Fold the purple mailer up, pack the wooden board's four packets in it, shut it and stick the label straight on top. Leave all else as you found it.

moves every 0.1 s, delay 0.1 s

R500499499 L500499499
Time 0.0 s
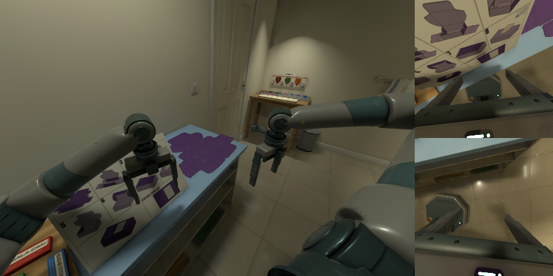C531 R560612358500600500584500554128e633524320 L454610336500600500584500554128e392576290 E468531

R500497499 L500498499
R500494499e500497502 L500494498e501495500
R500488498e500491502 L500488498e500489500
R500481498e500484502 L500481498e500482500
R500475498e499478502 L499476498e501477500
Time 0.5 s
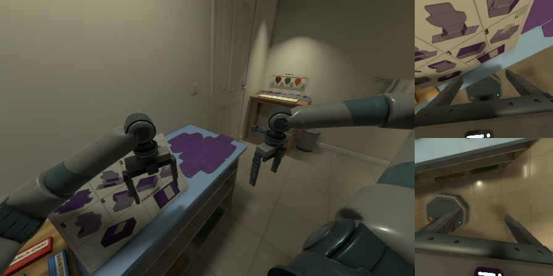C531 R560612358500600500584500554128e633524320 L454609336500600500584500554128e392576290 E468531

R500469498e499473501 L499470499e501472501
R500464499e499470500 L499465499e501468502
R500466499e499472500 L500466499e501469502
R500470499e500475501 L500470498e501472501
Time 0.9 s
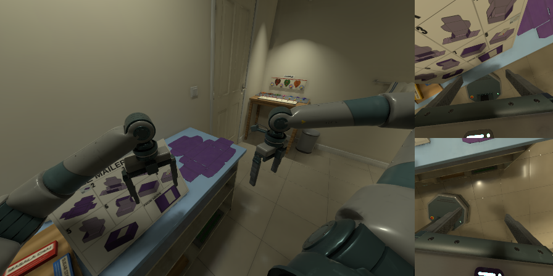C531 R560611358500600500584500554128e633524319 L454609336500600500584500554128e392576290 E468531

R500473498e500476502 L500472498e501474501
R500472498e500475502 L500472499e501473500
R500471498e500473502 L500471499e501472500
R500470498e499472502 L500470499e501471500
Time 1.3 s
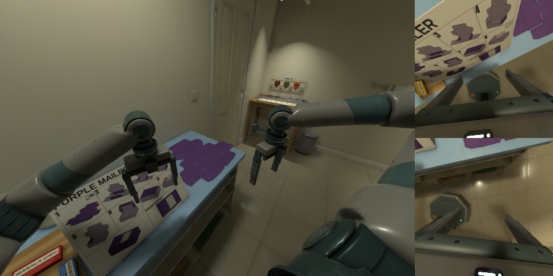C531 R560611358500600500584500554128e633523319 L454608336500600500584500554128e392575290 E468531

R500469498e499472502 L499470498e501471500
R500469498e499472502 L499469498e501470500
R500469499e499472502 L499469498e500470500
R499470499e499473502 L500470498e501471501
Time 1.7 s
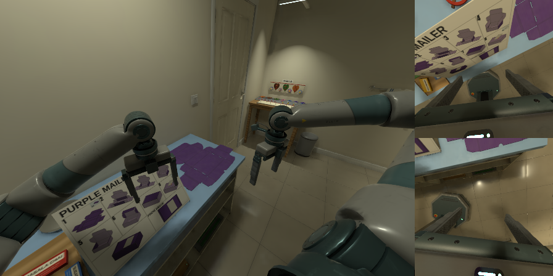C531 R560611358500600500584500554128e633523319 L454608336500600500584500554128e392576290 E468531

R500472499e499475502 L500472498e501473501
R500472498e500476502 L500473499e501474501
R500472498e500475502 L500473499e501473500
R500470498e500474502 L500470499e501471501
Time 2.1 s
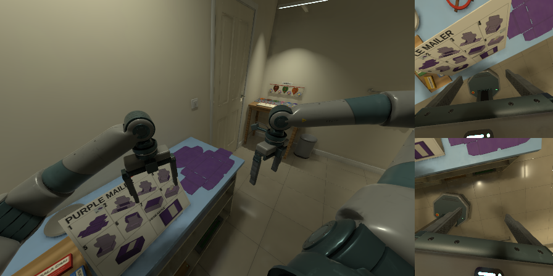C531 R560610358500600500584500554128e633523319 L454608336500600500584500554128e392575290 E468531

R500471498e499473502 L500471498e501471500
R500471498e499474502 L499471498e501472500
R500471498e499474502 L499471498e501472500
R499472498e500475503 L499473498e501473500
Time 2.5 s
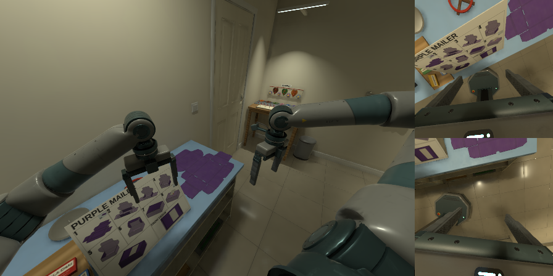C531 R560611358500600500584500554128e633523319 L454608336500600500584500554128e392575290 E468531

R499476499e500476504 L500476498e501475500
R500482499e499482504 L500482498e501481500
R500489498
hold
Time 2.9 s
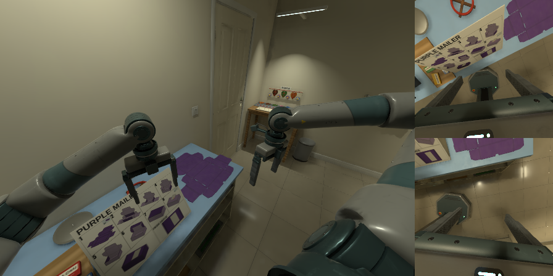C531 R560612358500600500584500554128e633524320 L454609336500600500584500554128e392576290 E468531

hold
hold
hold
hold
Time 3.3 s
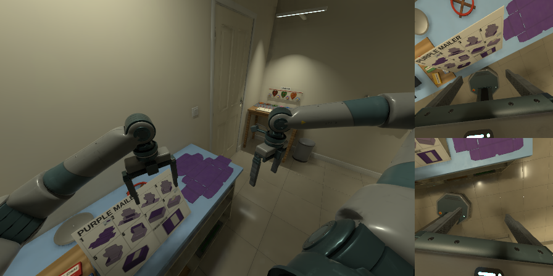C531 R560612358500600500584500554128e633524319 L454610336500600500584500554128e392577289 E468531

E511506
E537520
E571538
E602554
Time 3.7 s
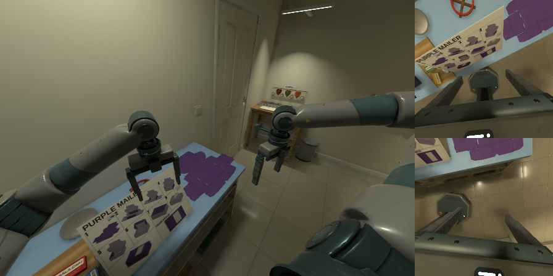C532 R566612355500600500587500550128e637523314 L458609338500600500587500550128e394576294 E470532

E621564
E623565
E608557
E577540
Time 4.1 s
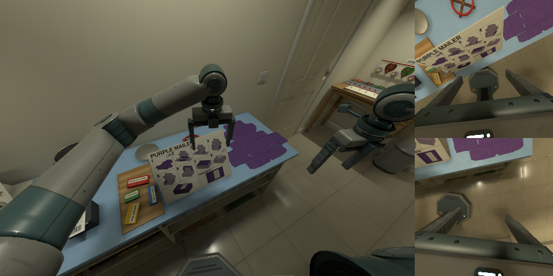C546 R615607316500600500600500506128e661518247 L511604348500600500600500506128e434571337 E497546

hold
hold
hold
hold
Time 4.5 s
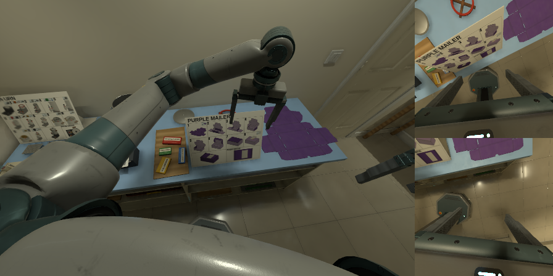C554 R633604285500600500598500480128e659516207 L541602343500600500598500480128e464569352 E512554

hold
hold
hold
R499499499 B500499500
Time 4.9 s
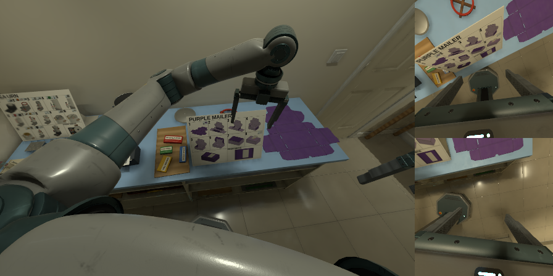C554 R633604284500600500598500480128e659516206 L542602343500600500598500480128e465569353 E512554

B501496501
B501492503
B502487505
B502482506
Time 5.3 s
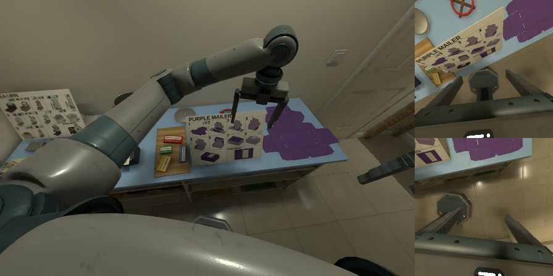C554 R633604284500600500598500480128e660516206 L542602343500600500598500480128e465569353 E512554

B503477508
L500499499 B504473509
B505469511
B505465512
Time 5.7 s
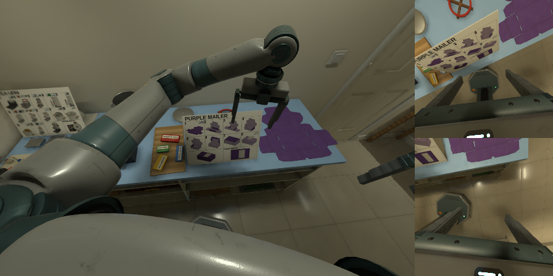C554 R633604284500600500598500480128e659516206 L542602343500600500598500480128e465569353 E512554

B505461514
B506458515
B507454516
B507451517
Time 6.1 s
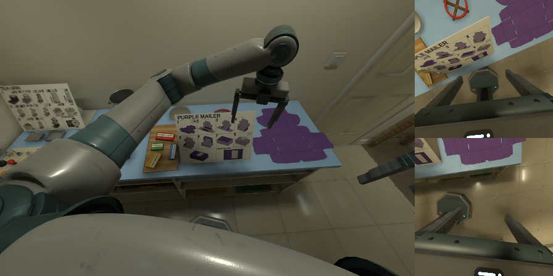C554 R633604284500600500598500480128e659516206 L542602343500600500598500480128e465569353 E512554

B507448518
B508445519
B509442520
B509440521
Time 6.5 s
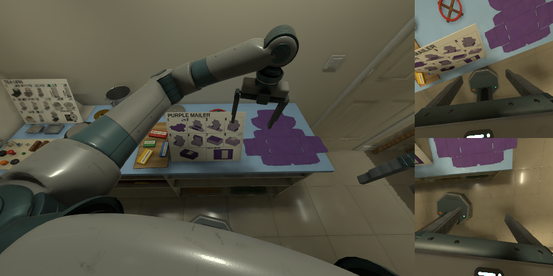C554 R633604284500600500598500480128e659516206 L542602343500600500598500480128e465569353 E512554

B509438522
B509436522
B510435523
B510434523
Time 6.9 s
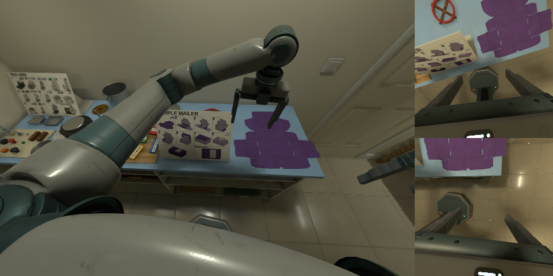C554 R633604284500600500598500480128e659516206 L542602343500600500598500480128e465569353 E512554

B510434523
B510433523
B511433523
B510433524
